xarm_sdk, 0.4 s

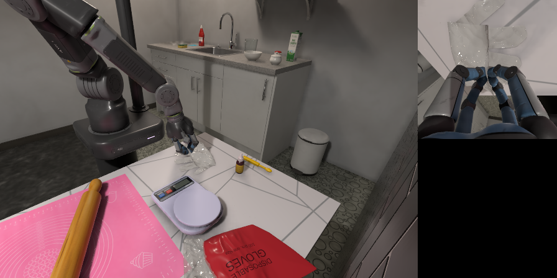R 293 171 35, 4 28 -96, -92 -36 -14, 4, tips 0 -11 145, 10 1 144, 1 9 145, -8 -1 144. Camera 830 -249 482, -61 61 -51, 69 72 2
arm.set_servo_cartesian([292.5, 171.0, 35.4, -171.5, 14.2, -66.3])
arm.set_gripper_position(25)
arm.move_thumb(0.0, -11.1, 144.8)
arm.move_index(9.8, 0.7, 144.0)
arm.move_middle(0.9, 9.3, 144.6)
arm.move_ring(-8.2, -1.1, 144.1)

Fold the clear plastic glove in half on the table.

arm.set_servo_cartesian([292.7, 171.0, 35.2, -171.5, 14.2, -66.3])
arm.set_gripper_position(99)
arm.move_thumb(0.0, -18.2, 146.8)
arm.move_index(18.8, -0.3, 147.1)
arm.move_middle(-0.1, 18.5, 146.5)
arm.move_ring(-18.3, -0.1, 147.0)
